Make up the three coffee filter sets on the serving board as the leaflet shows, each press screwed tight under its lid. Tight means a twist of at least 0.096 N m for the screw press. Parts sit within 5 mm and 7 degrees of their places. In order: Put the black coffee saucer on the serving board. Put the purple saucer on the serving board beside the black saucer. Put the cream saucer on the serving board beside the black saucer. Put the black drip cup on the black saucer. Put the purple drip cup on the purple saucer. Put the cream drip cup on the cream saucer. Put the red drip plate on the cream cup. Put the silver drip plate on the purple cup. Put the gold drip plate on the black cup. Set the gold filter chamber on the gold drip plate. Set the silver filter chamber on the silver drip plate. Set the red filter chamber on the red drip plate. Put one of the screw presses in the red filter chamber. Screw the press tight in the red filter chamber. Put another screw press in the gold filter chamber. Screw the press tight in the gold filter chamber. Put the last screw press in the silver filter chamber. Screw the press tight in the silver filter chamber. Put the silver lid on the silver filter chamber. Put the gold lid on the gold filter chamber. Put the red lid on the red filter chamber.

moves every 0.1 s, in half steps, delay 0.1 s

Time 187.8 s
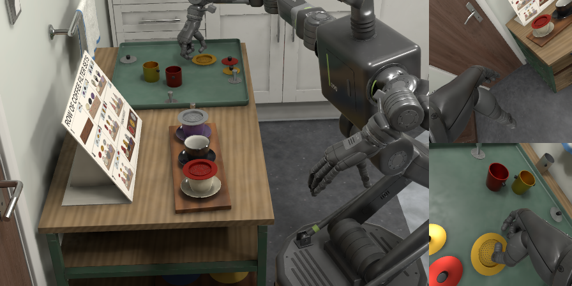C535 R478771790530595501422526443017t517525607i517569608m507543574r490540566l478539559e550709777 L565719524500600500600500501096t515512623i521394624m504394625r487393622l472396602e664690530

hold
R499514503
R498530505
R500536504
R501530502
R502520499
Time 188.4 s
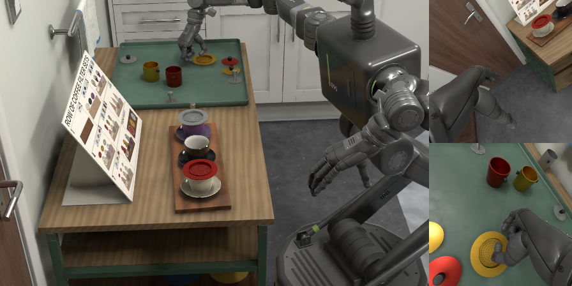C535 R478776791531595501422526443017t517525607i517569608m507543574r490540566l478539559e548709776 L565719524500600500600500501096t515512623i521394624m504394625r487393622l472396602e664690530

R500512500
R500506500
hold
R502502499502500499500
Rt501503500i500497500
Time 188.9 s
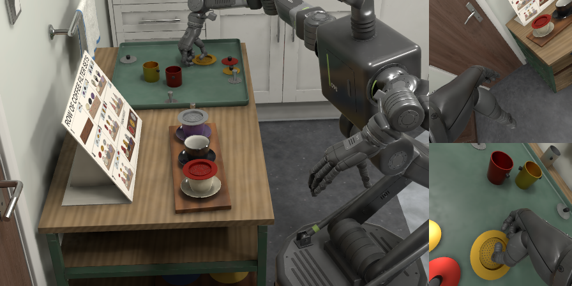C535 R478778791530595501422525443017t517525607i517569608m507543574r490540566l478539559e548709776 L565719524500600500600500501096t515512623i521394624m504394625r487393622l472396602e664690530

Rt501505500i500495500
hold
Ri500495500
Rt500502500i501495500
hold
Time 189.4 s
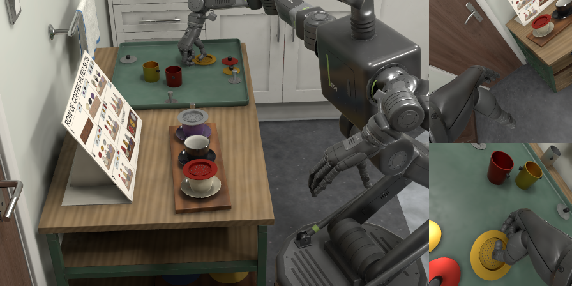C535 R478778791530595501422525443008t518530607i518563608m507543574r490540566l478539559e548709776 L565719524500600500600500502096t515512623i521394624m504394625r487393622l472396602e664690530

Rt500502500i501495500
Rt500503500i500495501
Rt500503500
Rt500500499i500500499
Rt501502498i501498497m500500498r500501498l501501498
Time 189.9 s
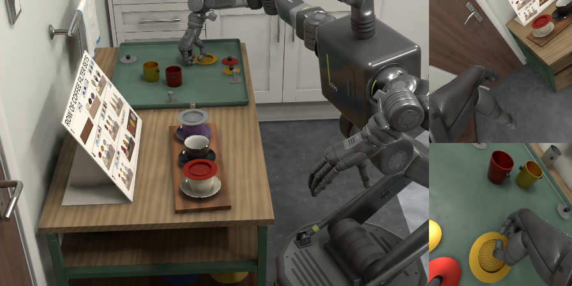C535 R478778791530595501422526443004t517532607i518558609m507543574r490540566l478539559e548709776 L565719524500600500600500501096t515512623i521394624m504394625r487393622l472396602e664690530

Ri501497497m500500497r500500497
Rt500504499i500496499l501500497
Ri500496499m500500497r500500497l500500498
Rm500500497r500500497l500500498
Rm500500497r500500497l500500498
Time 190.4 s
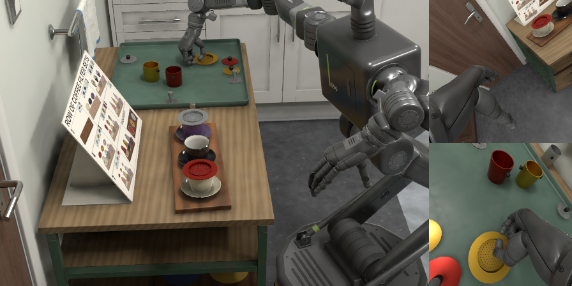C535 R478778791530595502422526443004t518533606i518559608m507544570r490540562l479540556e548709776 L565719524500600500600500501096t515512623i521394624m504394625r487393622l472396602e664690530

Rm500500497r500500497l500501498
hold
R499490498m500500497r500501498l500501498
R500468496
R499444478
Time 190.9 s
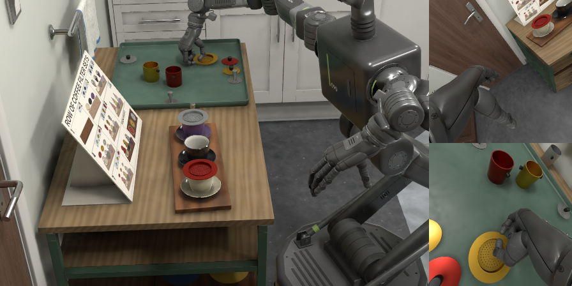C535 R478777791531595502422526443003t518533607i518558607m507544565r490540559l478541553e549709776 L565719524500600500600500501096t515512623i521394624m504394625r487393622l472396602e664690530

R500428450t500502498m500501499r499501499
R501426422t500501498i500498499m500501501
R502430402501500497500r500501501l500500501e533504512
R499438392t500502498m500500502
R496448386501500497500
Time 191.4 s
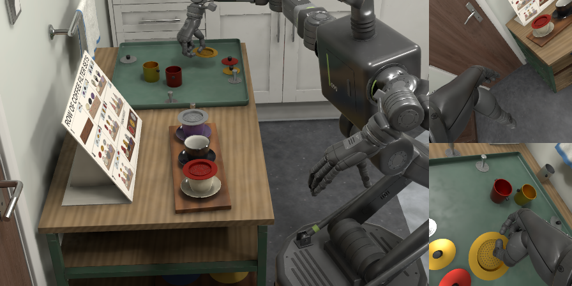C535 R478761774531595502422527444004t518532607i518558607m507544566r490541559l478541553e556709779 L565719524500600500600500502096t515512623i521394624m504394625r487393622l472396602e664690530

R496456382t500503498i501497499r500500499
R497462381m500500499r500501499l500500499
R497464381499500498500r499501498
R497466381m500500498
R495468380501500497500
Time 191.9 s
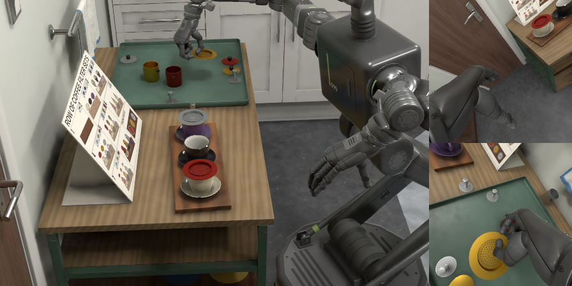C535 R477751746532595503422528444004t518533607i519558607m507544565r490542558l478541553e554708778 L565719524500600500600500501096t515512623i521394624m504394625r487393622l472396602e664690530

R492472379
R492474379
R492476379499500498500i500497499
R495476378t500501499i500498500m500500501r500500501
R498478378501500497500m500500502r500499502l501500501
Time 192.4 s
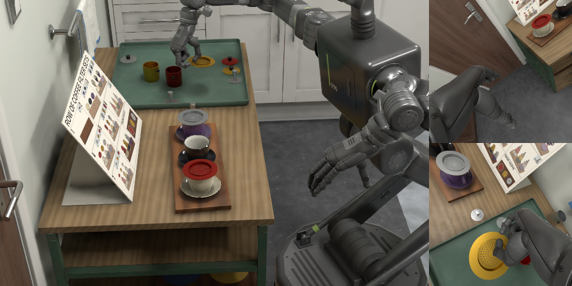C535 R476746720533594503423529444004t518533607i519558607m507544565r489542558l478541553e541707773 L565719524500600500600500501096t515512623i521394624m504394625r487393622l472396602e664690530

R501482379m500500503e433488464
R497486381t500501498l501499502e431484456
R496486382
R496488382499500498500
R496490382
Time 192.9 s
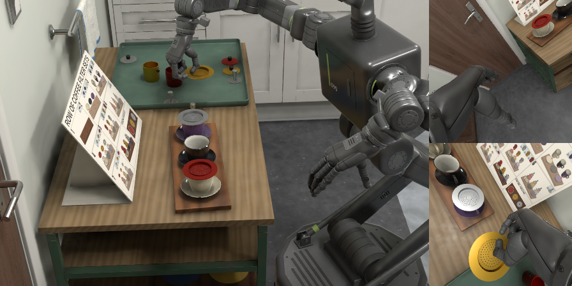C535 R475742688534594504423531444004t518532606i519558608m507544568r490541560l479540554e524704762 L565719524500600500600500502096t515512623i521394624m504394625r487393622l472396602e664690530

R494492383
R496494382500500500500e434480424
R499496380
R501498379500500500500
R500502382501500497500
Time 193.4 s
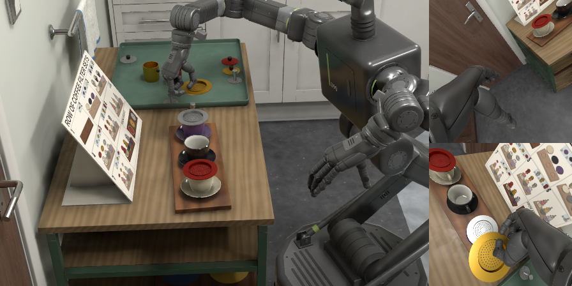C535 R474741660535593504423532444004t518532606i519558608m507544568r490541560l479540555e508700743 L565719523500600500600500501096t515512623i521394624m504394625r487393622l472396602e664690530

R498506383
R495512385e457494403
R496522391e465496405
R497532402
R499536421t500502499i500497499
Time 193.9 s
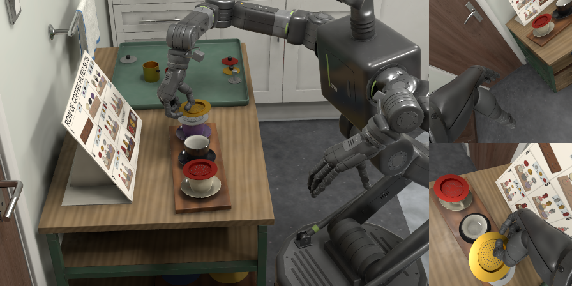C535 R474744635537593505424533444004t518532606i519558608m507544568r490541560l479540555e498699720 L565719523500600500600500501096t515512623i521394624m504394625r487393622l472396602e664690530

R499542448500502500500i500497498m500500499l500501499
R499534473r500500499
Rt500503498m500500498r500501498
Rl500500499
Rt500502498i500499500r500500499
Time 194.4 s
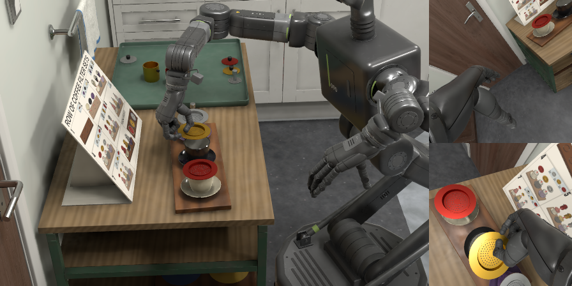C535 R473752625537593505424533445004t518533607i518558607m507544566r490542559l478541553e496702713 L565719523500600500600500501096t515512623i521394624m504394625r487393622l472396602e664690530

Rt500501498m500500501r500500501l501500500
Rl501500501
Rm500500502r500500502
R502498504
R501498506
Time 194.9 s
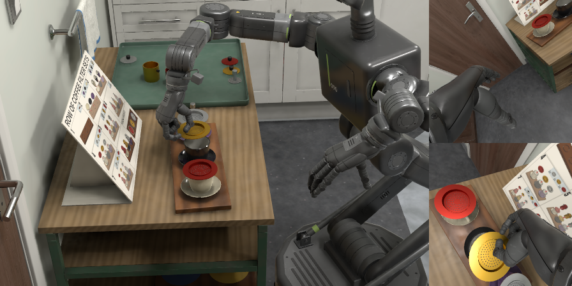C535 R473752625537593505423533445004t517533606i518558608m507544567r490542560l479541554e496702713 L565719523500600500600500502096t515512623i521394624m504394625r487393622l472396602e664690530

hold
hold
hold
R508510489496498502500
R513524477496498505500
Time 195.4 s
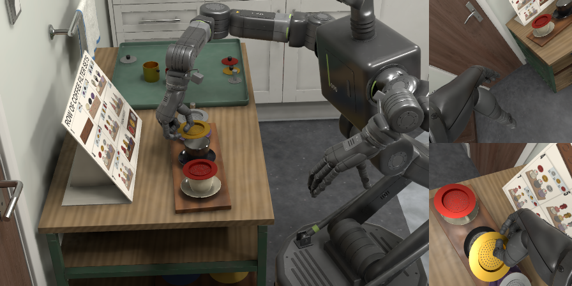C535 R473752625536593504423533444004t517533606i518558608m507544567r490542560l479541554e496703713 L565719523500600500600500501096t515512623i521394624m504394625r487393622l472396602e664690530

R513530477496500505500
R508526485
R504518495
R504512498498500501500
R501504502
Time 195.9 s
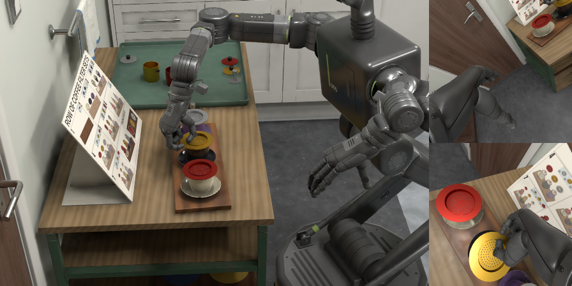C535 R475758621534594502423530444004t517533606i518558608m507544567r490542560l479541554e496706711 L565719523500600500600500501096t515512623i521394624m504394625r487393622l472396602e664690530

hold
hold
hold
Rt500501500
R502498504t499500500i500499500
Rt500499500i500501500
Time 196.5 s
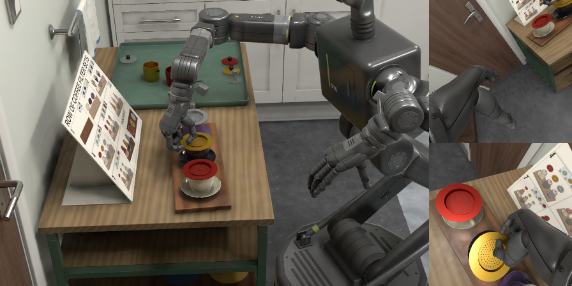C535 R475759621534594502423529444004t517532607i518558608m507544567r490542560l479541554e496706711 L565719523500600500600500501096t515512623i521394624m504394625r487393622l472396602e664690530

Rt500498500i500502500
Rt500497500i499503500
R501496502t500496500i499504500
R502476504t500493501i499509500m500500503r500500502l500500502
R500452509t500495500m500499504r500498503e502472504
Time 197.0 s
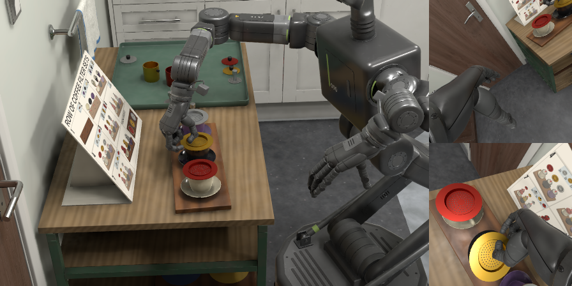C535 R475758621534594502423530444011t517528607i518563608m507544568r490542561l479541554e496706711 L565719523500600500600500501096t515512623i521394624m504394625r487393622l472396602e664690530

R493432533500500504500m499499505r500498503l500500503
R484428563499500507500r500499503
R477438596499498507500m500500503
R473450614499498507500r500500502l500500501
R471464623499498507500e535494599
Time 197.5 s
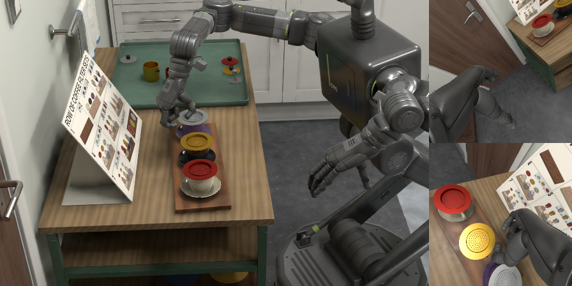C535 R470742640529596502422525443017t517524606i517569608m507543574r490540565l478540558e500700725 L565719523500600500600500501096t515512623i521394624m504394625r487393622l472396602e664690530

R468470622499500507500l500499501e539496595
R469478616501500506500r500500501e541502585
R471484611501500506500e543502577
R476486595501498506500l501500501e537506560
R480488577500500504500l501500501e533502548
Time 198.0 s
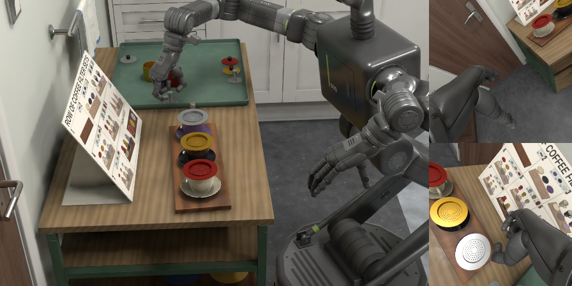C535 R464738663524597502421521443017t517524606i517569608m507543574r490540566l478540559e509700745 L565719523500600500600500502096t515512623i521394624m504394625r487393622l472396602e664690530

R488492545e518502525
Re508500511
Rl500499500
R500498500
hold
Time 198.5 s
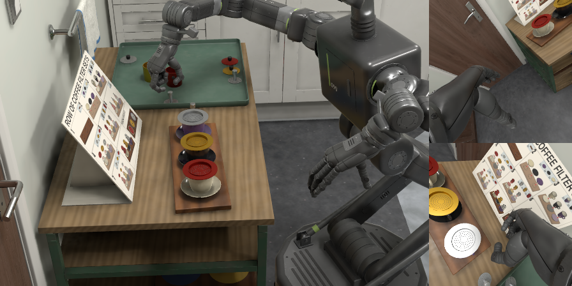C535 R462738669523597502420520443017t517524606i517569608m507543574r490540566l479539559e511700748 L565719523500600500600500501096t515512623i521394624m504394625r487393622l472396602e664690530

Rt500500501i500501502
Rt501495509i500508511m499501512
Rt500482517i501522517m498515535
Rt501471516i503531514m499537547
Rt498470508i506527505m500558538
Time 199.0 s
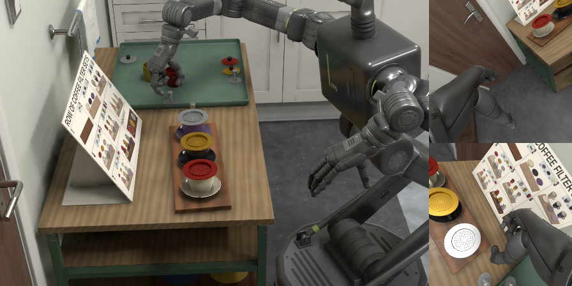C535 R462737669523597502420520443050t518508623i518591625m505555608r490540566l479539559e511700748 L565719523500600500600500501096t515512623i521394624m504394625r487393622l472396602e664690530

Ri506514500m501543519
Rt497490498i504505499m501528502
Rm501512499
hold
hold
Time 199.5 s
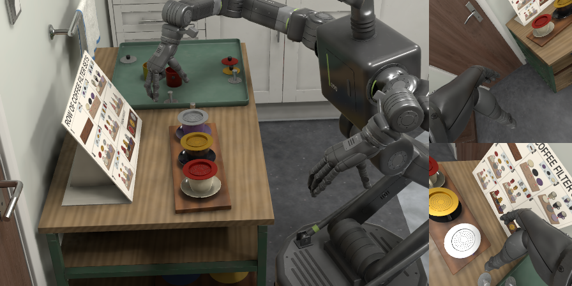C535 R462737669523597502420520443096t515487623i524606624m506606626r490540566l479539559e511700748 L565719523500600500600500501096t515512623i521394624m504394625r487393622l472396602e664690530

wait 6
R493500529499500503500t500507501i500496501m500499499
R486502558500500504500t500510501i500492501m500493499
R480504590498500505500t500509501m500489500
R479504604499500507500t500506500i500494500m500494500
R474506616499500507500i500496500m500495500
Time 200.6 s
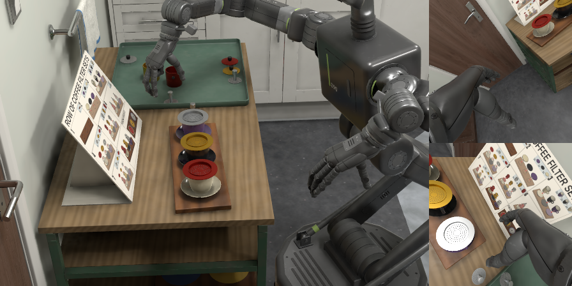C535 R459738680520598502420518443086t515497624i524598625m506598625r490540566l479539559e518702756 L565719523500600500600500501096t515512623i521394624m504394625r487393622l472396602e664690530

R468506617499498507500t500510501i500496501m500497500r500500499
R465508616499498507500t500501500i500498500r500501500
R464508615500500509500t500499500
R470510614500500509500
R475512613500500509500
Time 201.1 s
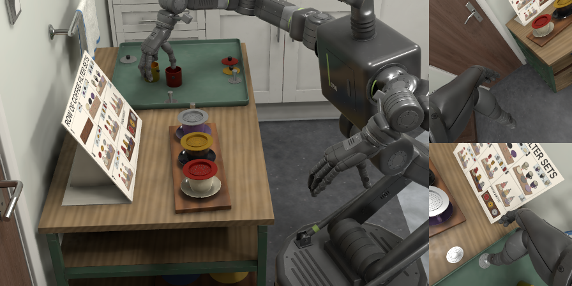C535 R451740708514599501419512442078t515501624i523594625m506594625r490541566l479539559e528705765 L565719524500600500600500501096t515512623i521394624m504394625r487393622l472396602e664690530

R476518613499500507500
R474520616499500507500r500499500
R471522615500500509500
R473524610500498509500
R474524607500498509500
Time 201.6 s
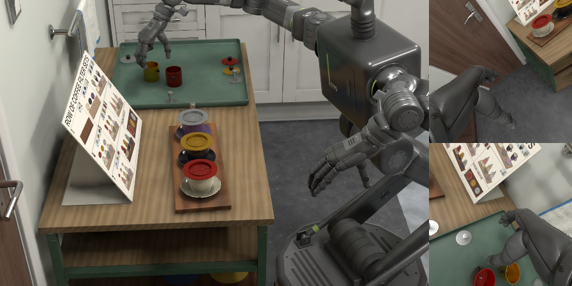C535 R444745736507600501419506442079t515500624i523594625m506594625r490540566l479539559e534707769 L565719524500600500600500501096t515512623i521394624m504394625r487393622l472396602e664690530

R473526605499500507500
R475528597501500506500e491498496
R478530582501500506500
R485530560501500506500
R491530539500500504500
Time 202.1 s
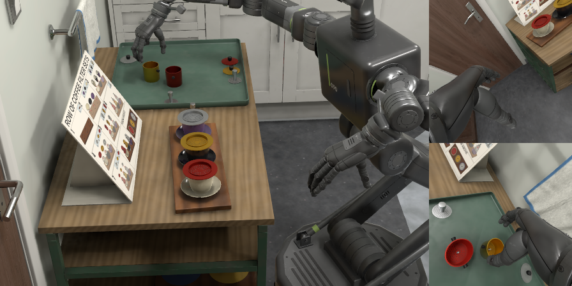C535 R438752759502600500419501441079t515500624i523594625m506594625r490540566l479539559e532708768 L565719524500600500600500501096t515512623i521394624m504394625r487393622l472396602e664690530

R497522520
R499508507501500502500
hold
hold
hold
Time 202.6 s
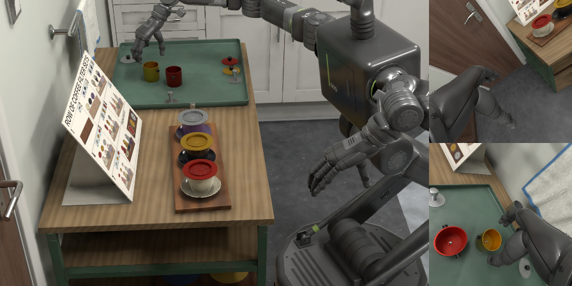C535 R438756762500600500419500441079t515500624i523594625m506594625r490540566l479539559e531708767 L565719524500600500600500502096t515512623i521394624m504394625r487393622l472396602e664690530

hold
hold
R500498496
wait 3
R503518496
R503534496
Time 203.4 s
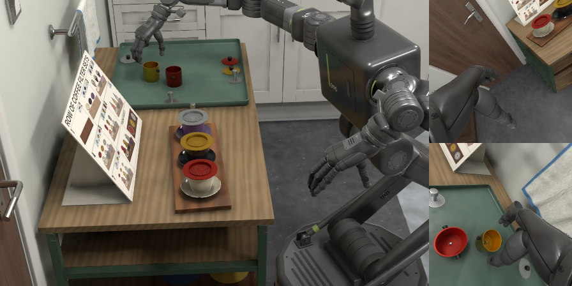C535 R438756762500600500419500441079t515500624i523594625m506594625r490540566l479539559e532708768 L565719524500600500600500501096t515512623i521394624m504394625r487393622l472396602e664690530

R504542498
R501534502t500504500i500497500m500497500
R500526500t500506500i500495500m500495500
R500518500t500506500i500495500m500495500
R499510498t500506500i500495500m500495500
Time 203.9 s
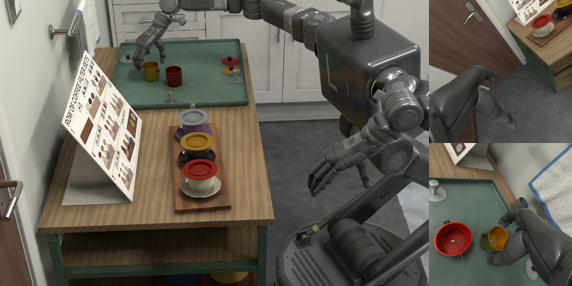C535 R438765762500600500419500441070t515505624i523589625m506590625r490540566l479539559e532710768 L565719524500600500600500501096t515512623i521394624m504394625r487393622l472396602e664690530

R502506499t500506500i500495500m500495500
R502504499t500505500i500495500m500495500
R502500499t500505500i500495500m500495500
Rt500505500i500495500m500495500
Ri500495500m500495500
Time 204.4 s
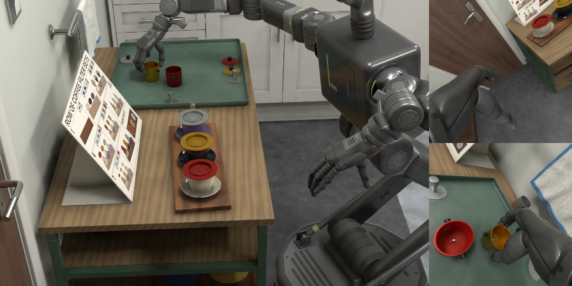C535 R438766762500600500419500441057t515511624i523583625m506583625r490540566l479539559e532710768 L565719524500600500600500501096t515512623i521394624m504394625r487393622l472396602e664690530

Rt500504500i500495500m500495500
Rt500502500i500499500m500499500
Rt500507500i500498500m500498500r500501498l500501499
Rt500512499i500497500m500497499r500500497l501500497
Rt501512499i500496500m500496499
Rt501512499i499494500m500494499r500500497l501501497
Ri499493499m500493499r500500497l501501497
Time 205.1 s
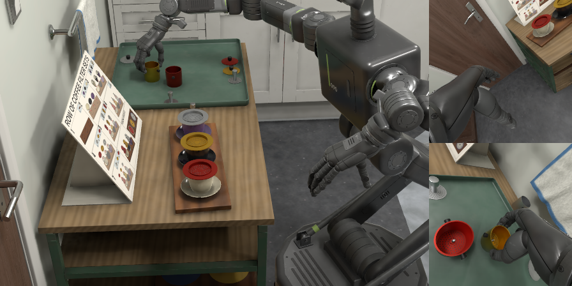C535 R438766762500600500419500441052t515514624i524581626m506581625r490540563l479540556e532710768 L565719524500600500600500501096t515512623i521394624m504394625r487393622l472396602e664690530

R501486497r500500497
R503464496500502500500r500500497l500500498
R505436484500506500500
R512414467500512500500t500512499r500501497l500500498
R519406442500514500500
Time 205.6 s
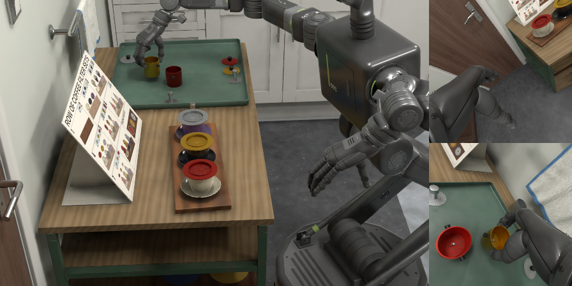C535 R439754758500600500416500445052t515513625i524580625m506580625r490540558l479540553e534709769 L565719524500600500600500501096t515512623i521394624m504394625r487393622l472396602e664690530

R529412423500516500500
R536424406500518500500r500501498l500501499
R537436396500518500500
R536444390500518500500
R534450386499518498500r499501499l500501499
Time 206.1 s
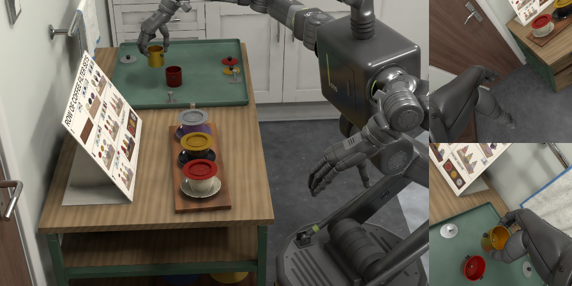C535 R447737735500600501409500458052t515513625i524580625m506580625r490542556l479541551e540707772 L565719524500600500600500501096t515512623i521394624m504394625r487393622l472396602e664690530

R534460386499518498500
R535470384499516498500
R536476381500516500500e467490481
R539476382498518501500e461484478
R541478382498518501500e453480468
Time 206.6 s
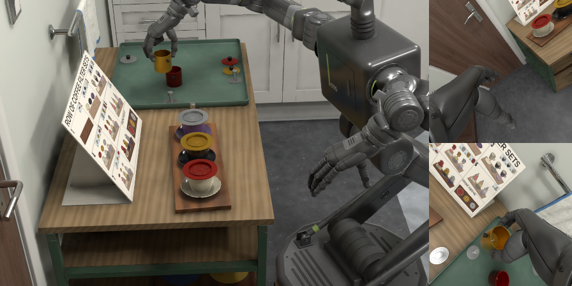C535 R456731707499600500404500472052t515513625i524580625m506580625r490542556l478542551e533705769 L565719524500600500600500502096t515512623i521394624m504394625r487393622l472396602e664690530

R542482380499518498500
R538484380499518498500
R536486381499518498500
R536488381499516498500
R539490382500516500500e429470418
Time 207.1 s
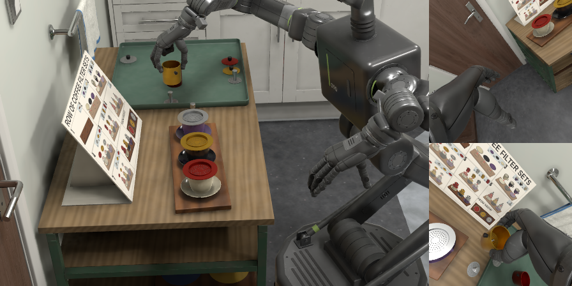C535 R464728681500600500401500484052t515513625i524580625m506580625r490542556l478542551e518700756 L565719524500600500600500501096t515512623i521394624m504394625r487393622l472396602e664690530

R540494385500518500500e433466409
R542496389500518500500
R543502386499518498500
R543510386500516500500
R540518385500518500500e452486376
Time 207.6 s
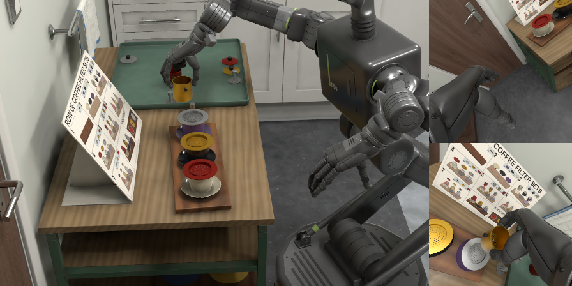C535 R474728653500600500400500499052t515513625i524580625m506580625r490542556l478542551e503694732 L565719523500600500600500502096t515512623i521394624m504394625r487393622l472396602e664690530

R541524382500518500500e464472370
R539530391500516500500e478466378
R531534406498514501500e491464394
R520542432498512501500e497478418
R512546459498512501500
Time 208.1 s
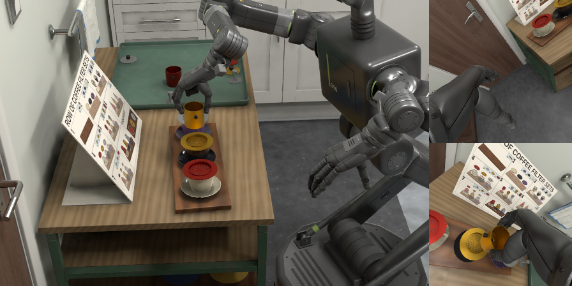C535 R482736629500600501401500512052t515513625i524580625m506580625r490542556l478542551e498688705 L565719523500600500600500502096t515512623i521394624m504394625r487393622l472396602e664690530

R508538482
R504522495499504498500
R503504501t501513499r500501500
hold
hold
